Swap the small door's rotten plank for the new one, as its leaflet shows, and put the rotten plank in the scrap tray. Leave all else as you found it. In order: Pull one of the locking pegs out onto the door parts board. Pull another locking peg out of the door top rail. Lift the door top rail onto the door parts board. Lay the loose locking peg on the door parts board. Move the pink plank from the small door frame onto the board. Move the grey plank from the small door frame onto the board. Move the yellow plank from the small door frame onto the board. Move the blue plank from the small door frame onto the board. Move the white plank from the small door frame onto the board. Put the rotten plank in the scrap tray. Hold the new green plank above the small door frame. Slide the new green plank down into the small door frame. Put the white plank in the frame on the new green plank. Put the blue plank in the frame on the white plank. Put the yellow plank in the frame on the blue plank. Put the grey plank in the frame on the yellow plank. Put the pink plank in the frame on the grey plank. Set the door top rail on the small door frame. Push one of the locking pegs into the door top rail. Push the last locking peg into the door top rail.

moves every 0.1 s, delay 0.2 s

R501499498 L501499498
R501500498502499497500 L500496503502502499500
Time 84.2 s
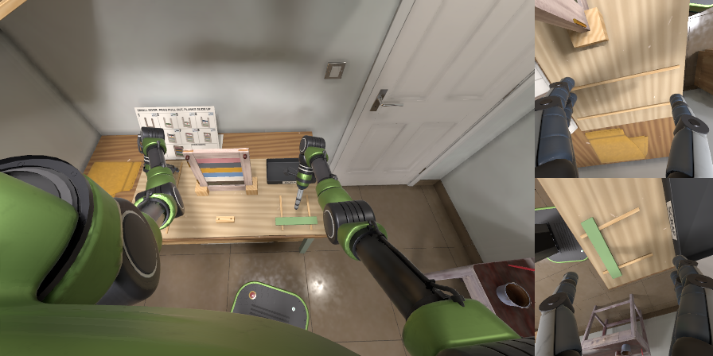C559 R536710362500600500527500596126t500425646i512574647m488574647e551628297 L387710371500600500473500404126t500575645i512426647m488426647e428637311 E516558

R501501499504499493500t500501500i500499500m500499500 L500491511504505498500t500499500i500501500m500501500
R500503499510497484500t500509500i500491500m500491500 L501481524509511497500t500491500i500509500m500509500
R500505498516494475500t500512500i500488500m500488500 L503470538513518495500t500488500i500512500m500512500
R501504495523491468500t500511499i500489499m500489499 L508459548517526494500t500489500i500511500m500511500
R503501490527489465500t500510499i500490499m500490499 L513450552518533494500t500489500i500511500m500511500
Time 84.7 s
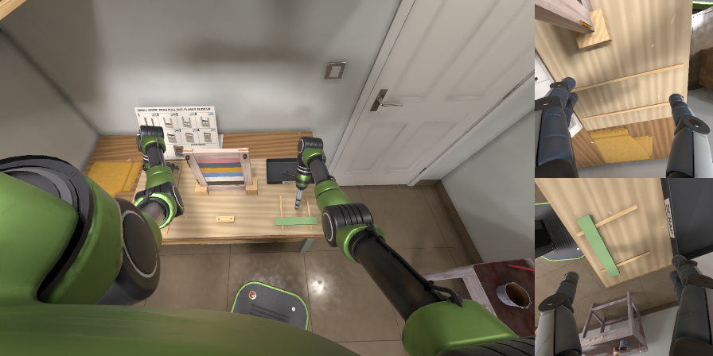C559 R536711362513599508524490597115t500433646i512565647m488565647e548632292 L387706377503600507465507407116t500567646i512434647m488434647e427636311 E516558

R505496483529486465500t500511500i500489500m500489500 L523443551518538495500t500489500i500511500m500511500
R508491474529484466500t500512500i500488500m500488500 L533439547516542497500t500489500i500511500m500511500
R511487465528481467500t500512500i500488500m500488500 L546438540513545500500t500489500i500511500m500511500
R515482457525479467500t500512500i500488500m500488500 L556440532509547502500t500489500i500511500m500511500
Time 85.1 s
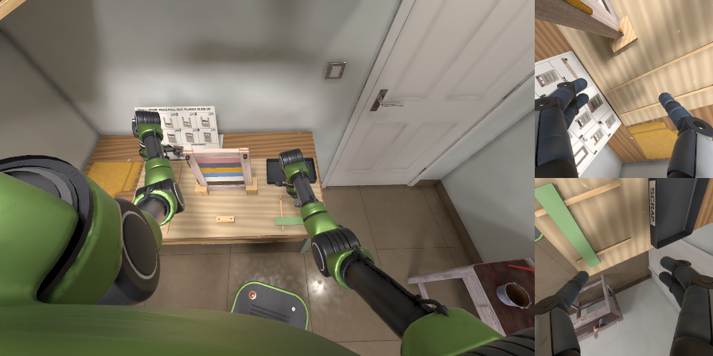C559 R538711360543582538501458591088t500447646i512552647m488552647e544644273 L392690393514597522435526428089t500554646i512448647m488448647e430635314 E516558

R521478450522477466500t500512500i500488500m500488500 L565445522506547504500t500489500i500511500m500511500
R526475444518476465500t500512500i500488500m500488500 L572451513502547506500t500489500i500511500m500511500
R531472440514475464500t500512500i500488500m500488500 L578459505500546507500t500489500i500512500m500512500
R535468436511474463500t500512500i500488500m500488500 L582466500498544508500t500488500i500512500m500512500
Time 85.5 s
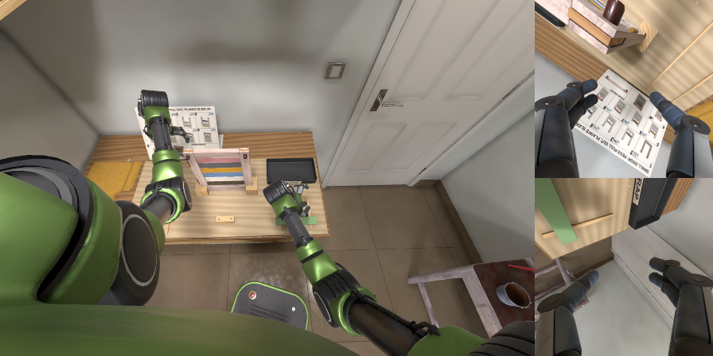C559 R544704347554552566465442574059t500462646i512537647m488537647e549654247 L410673403522596520409527470062t500540646i512461647m488461647e437636316 E516558

R537465433508475461500t500512500i500488500m500488500 L584473494496542508500t500496499i500503499m500503499
R539463432505475458500t500512500i500488500m500488500 L586477488495541509500t500488497i500509498m500509498
R537462434504477457500t500504499i500497499m500497499 L585481482494539509500t500497499i500503499m500503499
R532463437503479457500t500511496i500491497m500491497 L583484476494538509500t500489498i500509499m500509499
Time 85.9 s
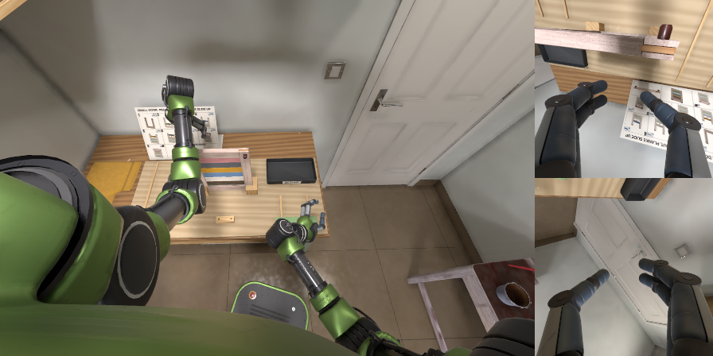C559 R553695331549527583431454556034t500474646i512525647m488525647e565656222 L432665403520598508402520508044t500531645i512470646m488470646e448637316 E516558

R524467446503483462500t500503500i500498500m500498500 L581486471494537509500t500501501i500501501m500501501
R516475459502488470500t500510498i500492499m500492499 L581487466494536509500t500494499i500504500m500504500
R509483473502492480500t500498502i500500502m500500502 L582488462494535509500t500504502i500498501m500498501
Rt500504499i500496499m500496499 L582490460494535509500
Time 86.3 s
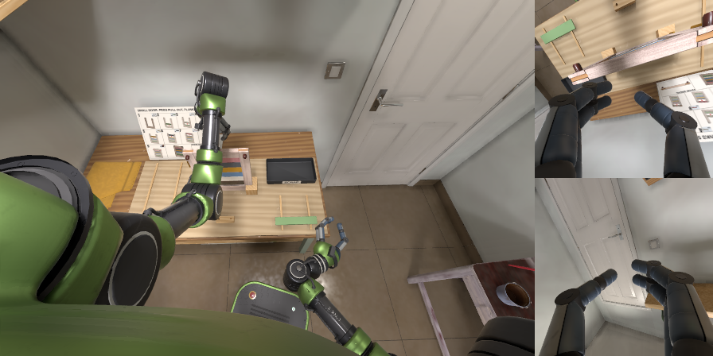C558 R562683312535504594407490535017t500484644i512517646m488517646e580650205 L460659396510599494414511550031t500524644i512476646m488476646e459639313 E516558

Rt500495502i500502501m500502501 L581492458495535509500
L578493456496535508500t500502500
R500500498500500499500 L577495453497535508500
L576497451498535507500
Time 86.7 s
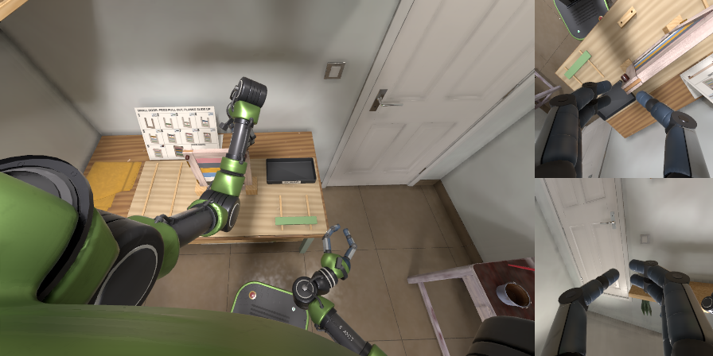C558 R563681309532500595405499532017t500482645i512517646m488517646e584649203 L485657384496599488437507577035t500527646i512475647m488475647e470642306 E516558

L577498451499535506500
L577500451500536506500
L576500450501536505500
L573500447501536503500
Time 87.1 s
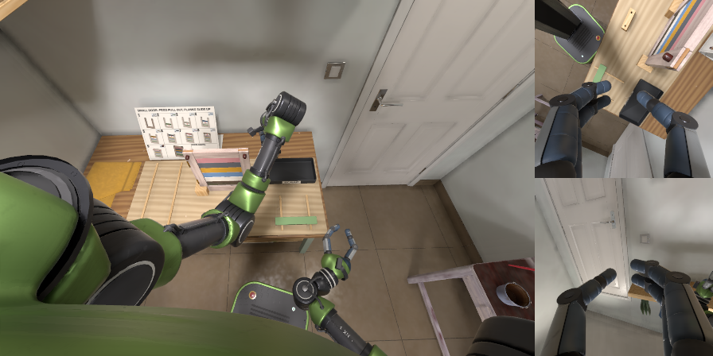C558 R563681309532500595405499532020t500481646i512517646m488517646e584649203 L505656372485598489465505593035t500527645i512475647m488474647e479644298 E516558

L569499446502535502500
L565498446503534500500
L556498452503529499500
L545497462502522498500
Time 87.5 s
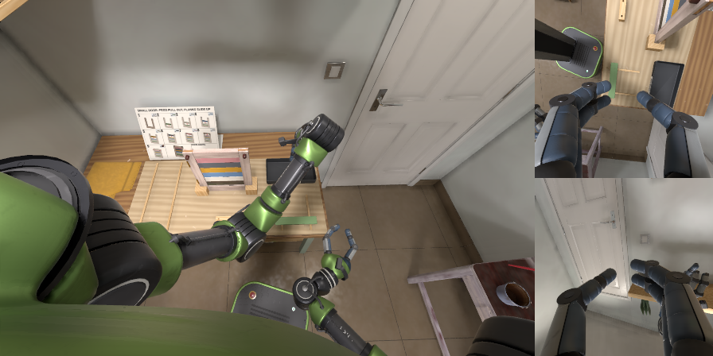C558 R563681309532500595405499532020t500481646i512517646m488517646e584649203 L528656357478598498502503600035t500527645i512475647m488474647e485645289 E516558

L531498475501514498500
L517498486500508499500
L507499494
hold
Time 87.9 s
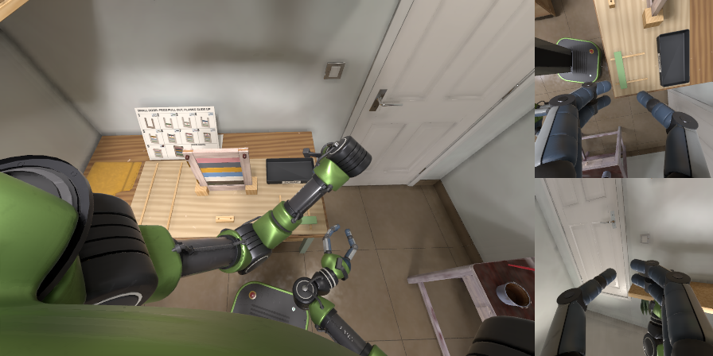C558 R563681309532500595405499532020t500481646i512517646m488517646e583649203 L543656346479598506526500597035t500527645i512475647m488474647e488646285 E516558

hold
hold
hold
hold
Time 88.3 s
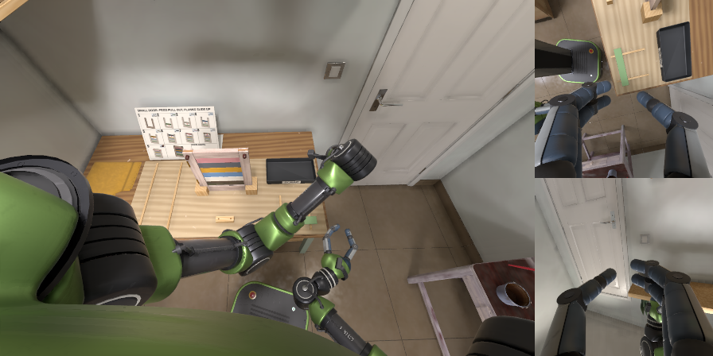C558 R563681309532500595405499532020t500481646i512517646m488517646e584649203 L543655345480598506527500596035t500527645i512475647m488474647e488645284 E516558

L498499499
R498499498 L497499499
hold
hold
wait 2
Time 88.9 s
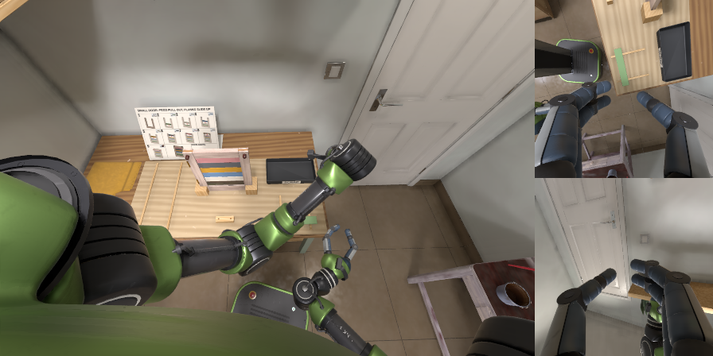C558 R563681309532500595405499532020t500481646i512517646m488517646e584649203 L543655345480598506527500596035t500527645i512475647m488474647e488646284 E516558

B501501501
L499499499 B504507505
B509517513
B514529522
B520540531
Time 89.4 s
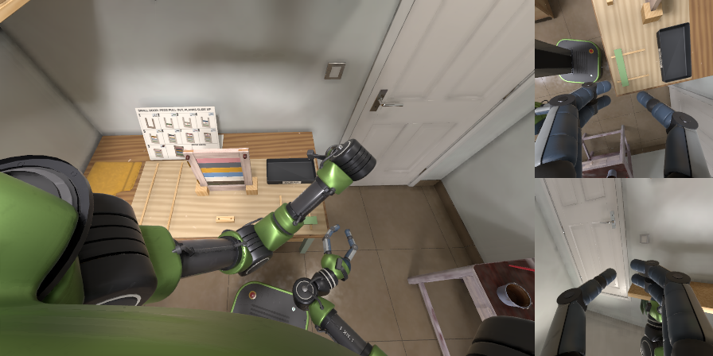C558 R563681309532500595405499532020t500481646i512517646m488517646e582649206 L542655346479598506527500596035t500527645i512474647m488474647e485646286 E516558

B524549538
B527555543
B529559546
B529560546
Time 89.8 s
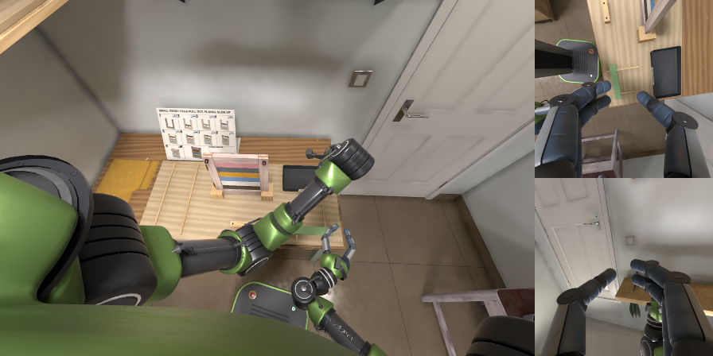C558 R562681309532500595405499532020t500481646i512517646m488517646e583649204 L542655346480598505527500596035t500527645i512475647m488474647e487646284 E516558

B528559545
B526554542
B523548538
B519539531
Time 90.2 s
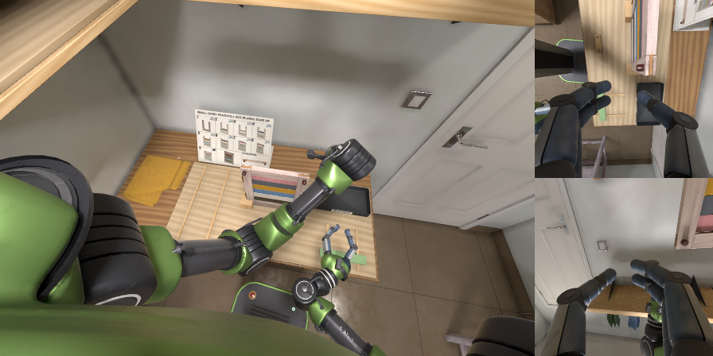C559 R563681308532500595405499532020t500481646i512517646m488517646e582649205 L543655345480598505527500596035t500527645i512475647m488474647e485646285 E516558

B515529523
B509517513
hold
hold
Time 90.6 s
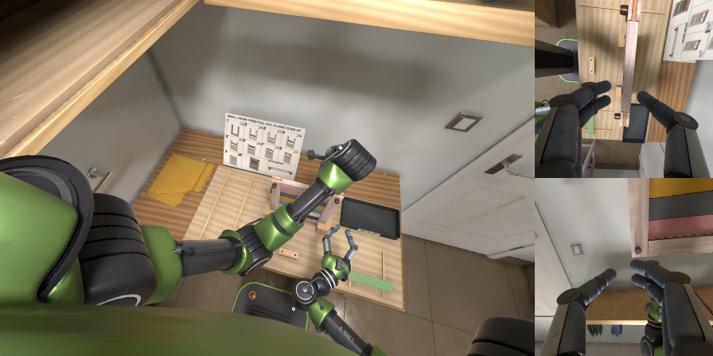C559 R564680308532500595405500532020t500481646i512517646m488517646e586649202 L544655344480598505527500596035t500527645i512475647m488474647e490646283 E516558

hold
hold
hold
hold
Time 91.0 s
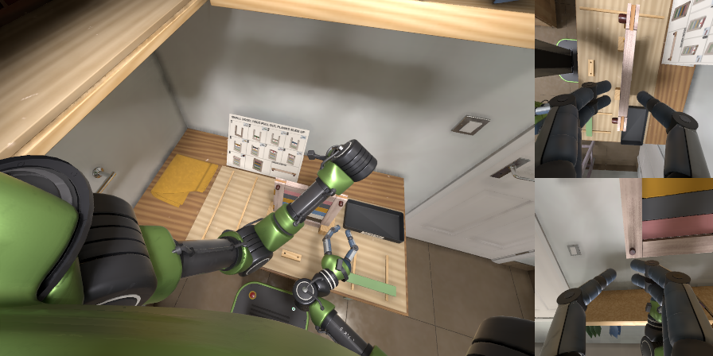C558 R563681309532500595405499532020t500481646i512517646m488517646e583649204 L543655345479598506527500596035t500527645i512475647m488474647e487646285 E516558

hold
hold
hold
E499500
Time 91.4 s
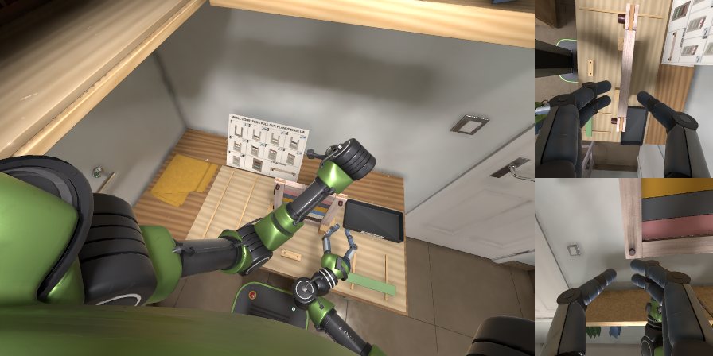C559 R563681308532500595405499532020t500481646i512517646m488517646e584649203 L543655345480598505527500596035t500527645i512475647m488474647e489646283 E516558

E487501
E463504
E440507
E434508
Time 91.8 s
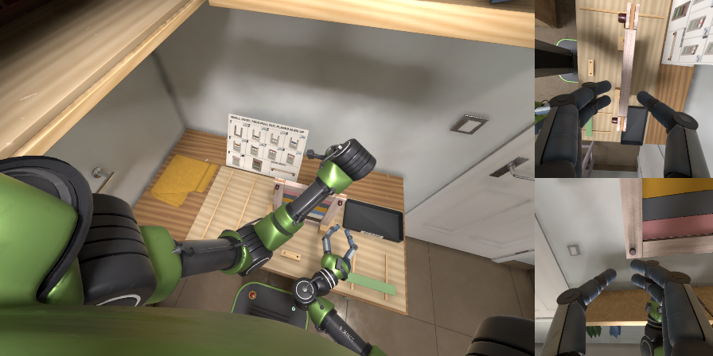C559 R560681311528500596404499528020t500481646i512517646m488517646e585649207 L538655347479598505523500597035t500527645i512475647m488474647e486646284 E514559

E450506
R499499499
hold
hold
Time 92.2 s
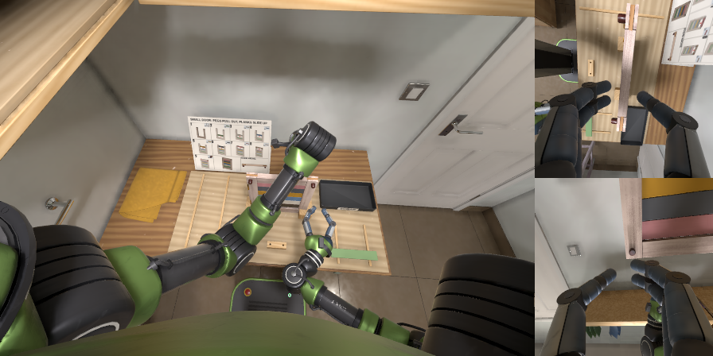C560 R541680323505500600400499505020t500481646i512517646m488517646e589648227 L511655353479598500500500600035t500527645i512474647m488474647e475645279 E501560

hold
hold
hold
R497499504 L497507500
R496499510 L495516501
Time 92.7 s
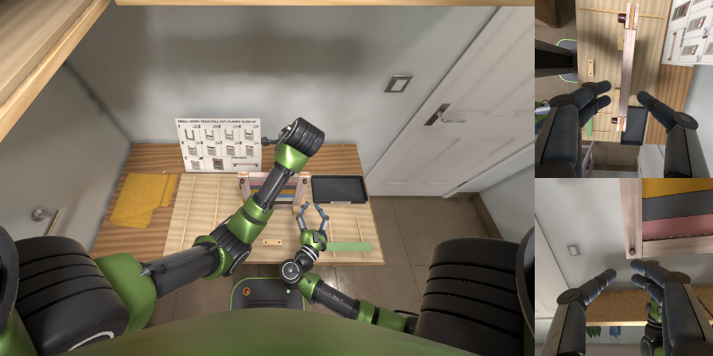C560 R539680323504500600400499504020t500481646i512517646m488517646e589648228 L510655353479598500499500600035t500527645i512475647m488474647e475645279 E500560

R493500522 L492533502
R492501532 L489546503500500499500
R490500538 L490551502
R490498539 L491549501
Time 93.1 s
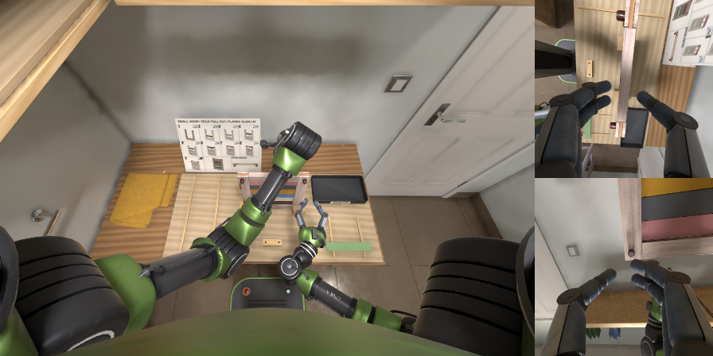C560 R538680329504500600400499504020t500481646i512517646m488517646e584650228 L508662354479598499499500600035t500527645i512474647m488474647e471647276 E500560

R492497534 L494539499
R494497526 L496530498t500496500i500504500m500504500
R497498515 L498519498t500495500i500505500m500505500
Lt500495500i500505500m500505500
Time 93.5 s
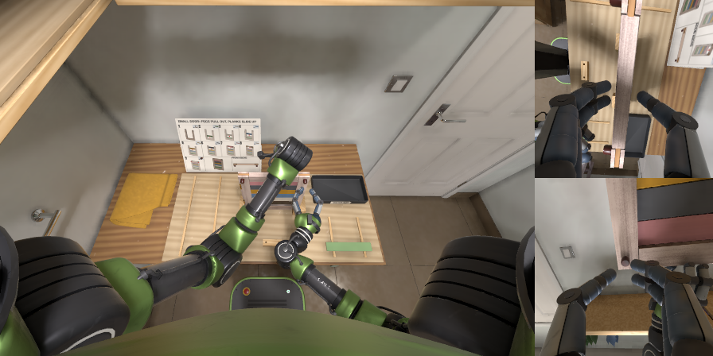C560 R535680341504500600400499504020t500481646i512517646m488517646e576652229 L506677354480598499499501600032t500525645i512476647m488476647e468649272 E500560

R499499502 L499504499t500495500i500505500m500505500
Lt500495500i500505500m500505500
Lt500497499i500503499m500503499
Lt500490496i500508497m500508497
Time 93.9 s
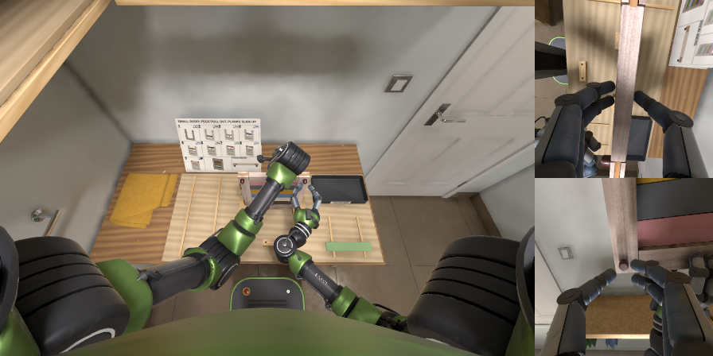C560 R535680342504500600400499504020t500481646i512517646m488517646e574653230 L506679354480598500499500600021t500520645i512481647m488481647e467650271 E500560

Lt500486494i500511496m500511496
Lt500485494i500512496m500512496
Lt500484493i500513495m500513495
Li500514495m500514495
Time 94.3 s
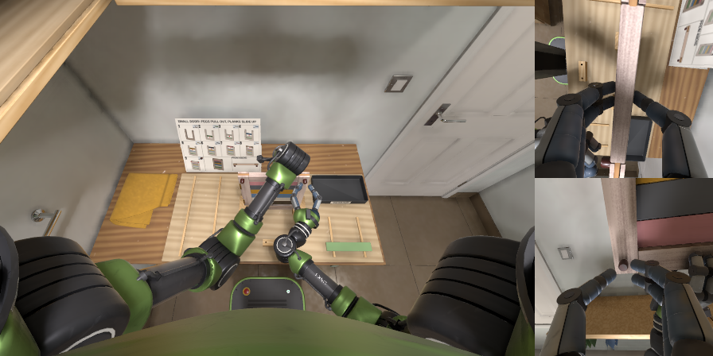C560 R535680342504500600400499504020t500481646i512517646m488517646e574653230 L506679354480598499499500600017t500517644i512483646m488483646e467650271 E500560

R500499500 Lm500513495
R500500506
R501501512
R500501514501501499500
R500501512
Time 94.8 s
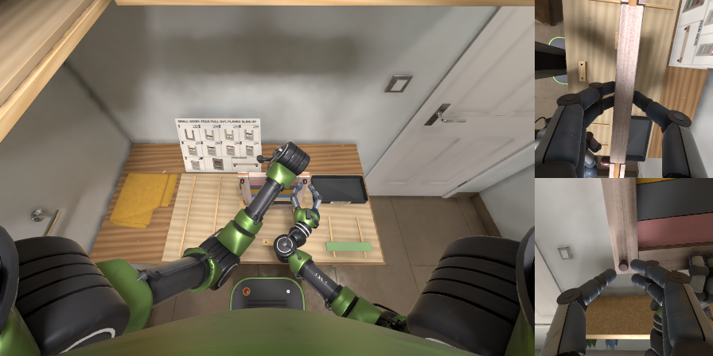C560 R535680343504500600400499504020t500481646i512517646m488517646e573653230 L506679354480598500499500600016t500517644i512483646m488483646e467650271 E500560

R499500508
R500499504500500500500
hold
hold
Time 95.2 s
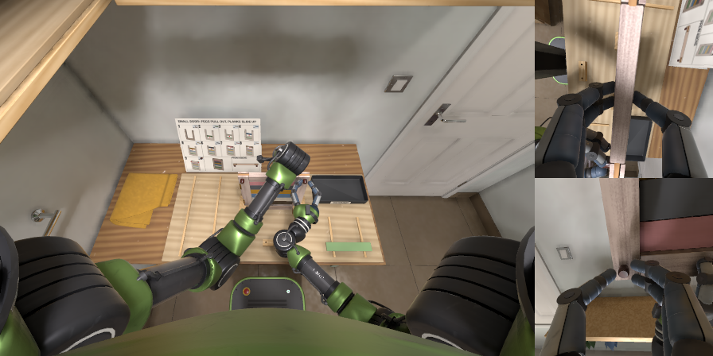C560 R535680347505499600400500505020t500481646i512517646m488517646e571654231 L506679354480598499499500600016t500517644i512483646m488483646e467650271 E500560

hold
Rt500505500i500496500m500496500
R499500499t500506500i500495500m500495500
Rt500506500m500495500
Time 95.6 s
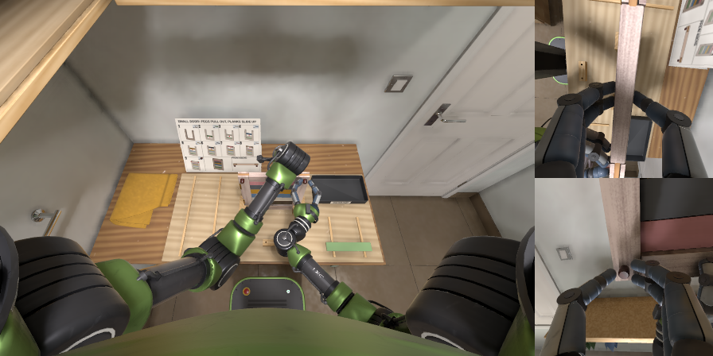C560 R536680347504500600400500504020t500481646i512518646m488517646e571654231 L506679354480598500499500600016t500517644i512483646m488483646e467650271 E500560

Rt500501500i500495500m500495500
Ri500495500m500495500
Ri500495500m500495500
Ri500495500m500498500
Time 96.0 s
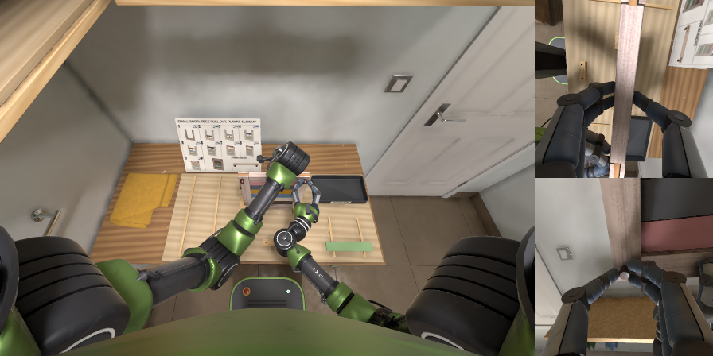C560 R535680347504500600400500504010t500485646i512512647m488512647e571654231 L506679354480598499499500600016t500517644i512483646m488483646e467650271 E500560

R499499499i500495500m500500499
Rt500506498i500497499m500496499
Rt500515494i500492496m500489496
Rt500519491i500489494m500486494
Ri500489494
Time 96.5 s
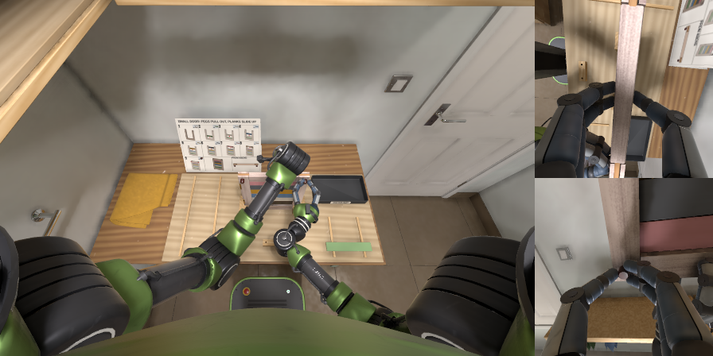C560 R535680347504500600400500504006t500485646i512508647m488509647e571654231 L506679354480598499499500600016t500517644i512483646m488483646e467650271 E500560

R499499498i500488494m500487494
R499499494i500489495m500486494
R498499489t500517492
R499499486t500519491i500488494m500485493
